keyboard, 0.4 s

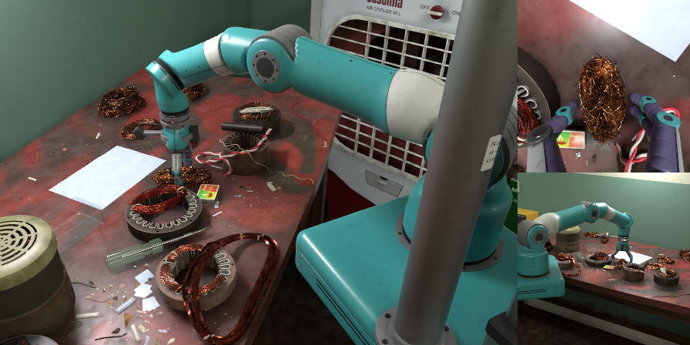R -171 564 851, 0 100 0, 0 0 100, 67, tips 0 -41 122, 10 40 123, -10 40 123. Camera 580, -1 55 84, 100 1 0

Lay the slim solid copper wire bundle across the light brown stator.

> f1 x25 thumb 0 13 0 index 0 -13 0 middle 0 -14 0
